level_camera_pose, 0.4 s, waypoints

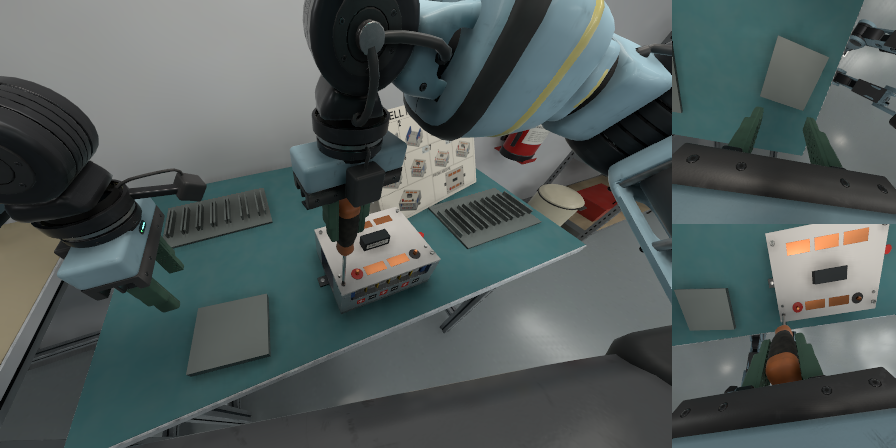R 13 230 209, 0 100 0, 90 0 43, 29. L -233 286 154, 0 100 -1, 35 -1 -94, 52. Base. Head -9 47. Camera 480, 0 73 68, 100 0 0
R503557302500600500590500543029 L442572288500600499535499406052 B500500500 E500500

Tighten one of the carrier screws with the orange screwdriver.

R504559302501600500590498457000 L442572289500600499535499406052 B500501500 E501500
